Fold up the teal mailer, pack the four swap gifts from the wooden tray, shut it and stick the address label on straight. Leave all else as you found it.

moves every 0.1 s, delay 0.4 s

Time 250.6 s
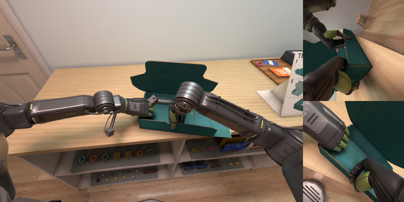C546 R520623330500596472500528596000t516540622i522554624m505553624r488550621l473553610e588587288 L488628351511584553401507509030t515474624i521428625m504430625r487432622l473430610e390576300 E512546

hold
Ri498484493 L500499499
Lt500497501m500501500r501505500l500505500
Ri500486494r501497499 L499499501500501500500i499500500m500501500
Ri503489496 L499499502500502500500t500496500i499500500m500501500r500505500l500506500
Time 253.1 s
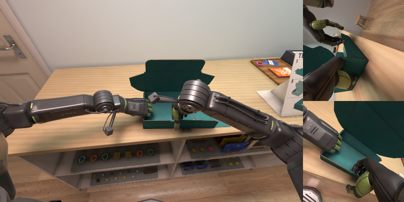C546 R522612328499599483508517598045t515517624i521577625m504577625r487576622l472579609e591583288 L487629351511584553401507510004t516455622i520437624m504437624r488438621l472437609e390576300 E512546

R532474500507499500500
R533476500507499500500 Lt501481491i500513496m501506498
R534476501507499499500
R532476501508499499500e524488477
R526479500508499499500
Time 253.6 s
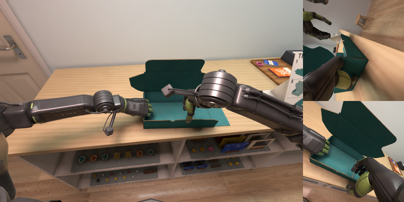C546 R531600328500600495510505599044t515517624i521576626m504577625r487576622l472579609e601573284 L487629351511584553401507510004t516455622i520436624m504437624r488438621l472437609e390576300 E512546

R521481501507499499500
R515483510508499499500
R510485521509500500500
R506486533509500500500 Lt500481491m500507497l501502499
R504487541509499499500
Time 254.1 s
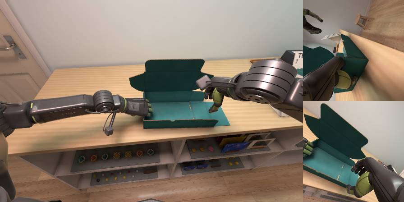C546 R548587329501600509508491599044t515517624i521576626m504577625r487576622l472579609e614568272 L487629351511584553401507510004t516455622i520437624m504437624r488438621l472438609e390576300 E512546

R503491540509499499500
R503495533509500500500
R502500522506500500500
R501505513
R501511509
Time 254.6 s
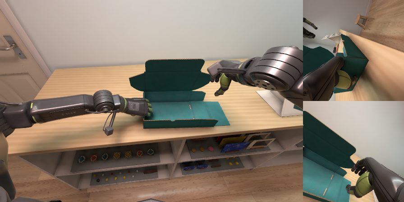C546 R555578344502597526506474596044t515517624i521576626m504576625r487576622l472579609e614567272 L487629352511584553401507510004t516456622i520437624m504437624r488438621l473438609e390576300 E512546

R501517507
R501525504 L500499499t500482492r500503499l500502500
R500527502
R500517500
hold
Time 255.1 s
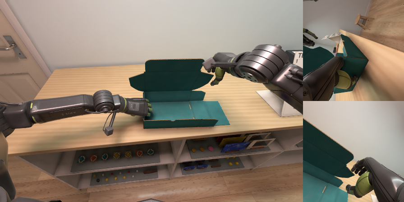C546 R556580357502594534505466594044t515517624i521576626m504576625r487577622l472579609e612570274 L487629351511584553401507510004t516456622i520437624m504437624r488438621l473438609e390576300 E512546

R500499498
Lt499482492i500514496m500508497
hold
hold
L500500499t498485494i500511496m501506497r500502500
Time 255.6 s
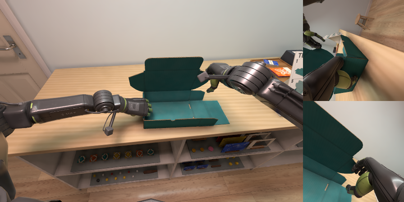C546 R556590358502594534505466594044t515517624i521576626m504576625r487577622l472579609e612575273 L487629351511584553401507510004t516456622i520437624m504438624r487438621l472439609e390576300 E512546

L500502499t498488495i500509497
L500503498t498489496i500508497m501505497
L500504498t499490497i500507498l500501500
L500505499t499491497i500506498m500504498
L500506499
Lt499492496i500505498
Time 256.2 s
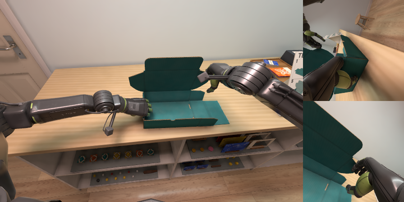C546 R556590358502594534505466594044t515517624i521576626m504576625r487577622l472579609e612575273 L487629351511584553401507510004t515456623i521437625m504438624r487439621l472439609e390576300 E512546

L499507499t499492497
L499508499m500503498l501500500
L499508499i500504499
hold
L499508499
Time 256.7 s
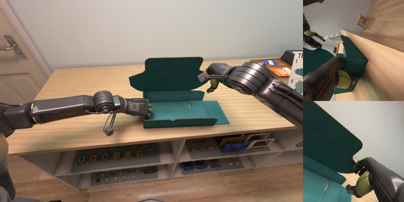C546 R556590359502594534505466594044t515517624i521576626m504576625r487577622l472579609e612575273 L487629352512584553401507510005t515457623i521437625m504438624r487439621l472439609e390576300 E512546

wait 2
L499509499t501493497i500503499l500499500
Lt501494498m500502500r500501500
L499510499t501495498i500502500
Lm500501500
L499511499t502493498m500499501
Le501501500
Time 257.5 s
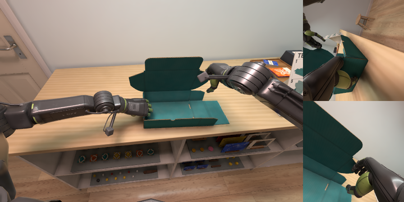C546 R556590359502594534505466594044t515517624i521576626m504576625r487577622l472579609e612575273 L487630352512584553401508510005t514458623i521437624m504438623r487439621l473438609e390576301 E512546

L499511499
L499512499
hold
hold
hold
